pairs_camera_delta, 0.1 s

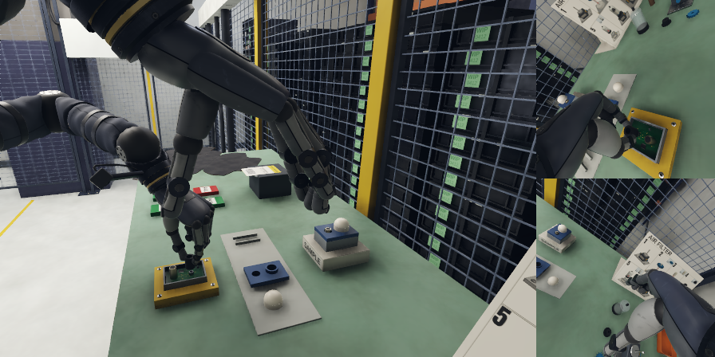R -22 16 266, 0 94 34, 97 -8 23, 96, tips 15 -12 123, 21 106 124, 4 106 125, -13 107 122, -28 104 102. L -145 144 575, 0 94 33, -92 -13 37, 5, tips 15 -32 124, 16 -59 126, 7 -45 65, -10 -41 58, -22 -41 53. Camera 390, 0 -94 -34

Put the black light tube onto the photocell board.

R: position x=+0 y=+0 z=+0 | L: position x=+1 y=+2 z=+1 rotation rx=+0.5 ry=+0.0 rz=-0.1 grip=-5 thumb thumb_x=+1 thumb_y=-9 thumb_z=-2 index index_x=+1 index_y=+9 index_z=-3 middle middle_x=+0 middle_y=+0 middle_z=+1 ring ring_x=+0 ring_y=+0 ring_z=+0 little little_x=+0 little_y=+0 little_z=+0
